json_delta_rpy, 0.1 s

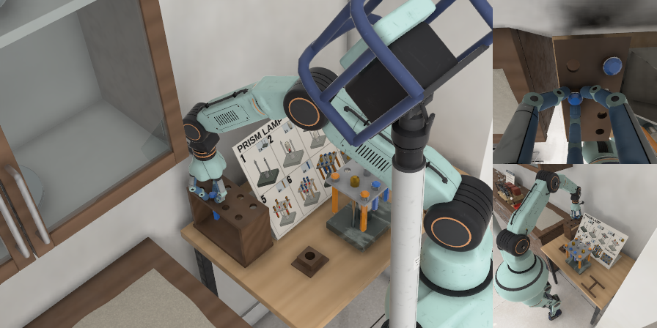R 570 254 936, 0 0 -100, -43 -90 0, 22, tips 0 -18 147, 16 9 147, -17 11 147. Base. Camera -539 819 2231, 61 -38 -70, -59 -80 -9

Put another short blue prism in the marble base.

{"arm": {"position": {"x": 0.0, "y": 0.1, "z": 0.4}, "grip": 0.03, "thumb": {"thumb_x": 0.0, "thumb_y": 6.2, "thumb_z": -2.8}, "index": {"index_x": -7.3, "index_y": -5.1, "index_z": -3.6}, "middle": {"middle_x": 7.9, "middle_y": -3.9, "middle_z": -3.8}}}
